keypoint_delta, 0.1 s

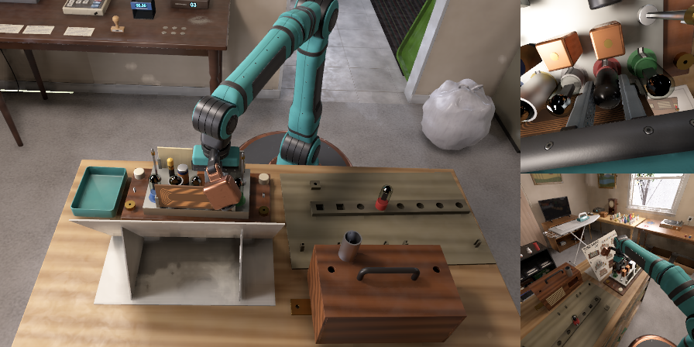R -66 847 764, 0 100 0, 100 0 0, 29. Camera 954, 4 72 69, 100 -5 0

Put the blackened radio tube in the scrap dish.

R500490499505499501494499501
